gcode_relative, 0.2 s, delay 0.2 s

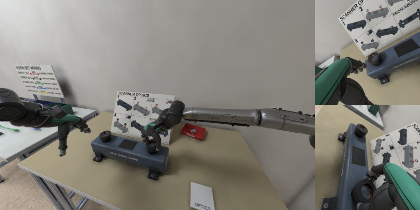R 517 75 122, 0 0 -100, 61 80 0, 50, tips 14 13 124, 24 77 125, 7 78 125, -10 43 56, -22 42 51. L 442 354 193, 0 0 -100, -100 0 0, 96, tips 15 12 123, 21 -106 124, 4 -106 125, -13 -107 122, -28 -104 102. Base. Camera 159 10 475, 91 10 -40, 10 -100 -1

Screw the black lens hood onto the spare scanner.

T1 G91 G1 X0.0 Y0.0 Z0.0 A0.0 B-0.2 C-20.8 S35.4
